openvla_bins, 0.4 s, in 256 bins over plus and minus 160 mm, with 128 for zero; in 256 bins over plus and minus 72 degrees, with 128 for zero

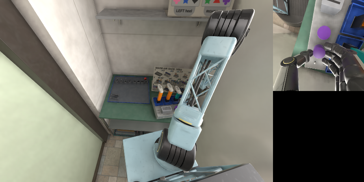R 467 149 951, -5 63 78, -30 -75 59, 37, tips 0 -29 176, 30 25 177, 0 31 178, -30 24 177. Base. Camera 951, 0 -64 -77

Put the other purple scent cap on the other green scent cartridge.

128 129 128 128 166 174 37 128 128 128 128 128 128 128 128 128 128 128 128 128 128 128
